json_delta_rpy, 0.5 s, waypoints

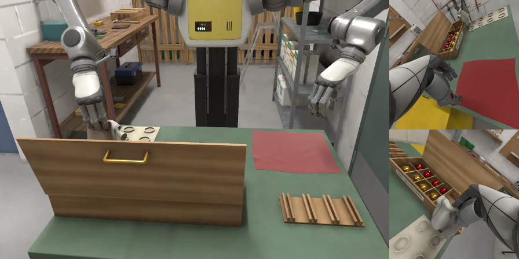R 694 -279 165, -4 9 -100, 95 32 -1, 0, tips 19 50 131, 23 64 136, 5 60 135, -11 56 132. L 557 346 164, 0 0 -100, -62 78 0, 50, tips 13 -18 134, 25 -83 135, 6 -84 135, -11 -85 132. Base. Camera 1416 73 539, -88 -12 -47, -11 99 -3

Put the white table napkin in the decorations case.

{"right": {"position": {"x": 104.5, "y": 2.4, "z": -45.8}, "rotation": {"roll": 0.3, "pitch": -0.1, "yaw": 1.7}, "thumb": {"thumb_x": 4.0, "thumb_y": 30.0, "thumb_z": -18.0}, "index": {"index_x": -2.3, "index_y": -26.6, "index_z": -12.5}, "middle": {"middle_x": 0.5, "middle_y": -11.5, "middle_z": -5.8}, "ring": {"ring_x": 0.0, "ring_y": 0.5, "ring_z": -0.5}}, "left": {"position": {"x": -0.1, "y": 0.4, "z": -0.7}, "rotation": {"roll": -0.1, "pitch": 0.1, "yaw": 0.0}, "thumb": {"thumb_x": -0.5, "thumb_y": 1.1, "thumb_z": 0.0}, "index": {"index_x": 0.0, "index_y": 0.5, "index_z": 0.0}, "middle": {"middle_x": -0.2, "middle_y": -0.7, "middle_z": 0.0}, "ring": {"ring_x": 0.0, "ring_y": 0.2, "ring_z": 0.0}}}
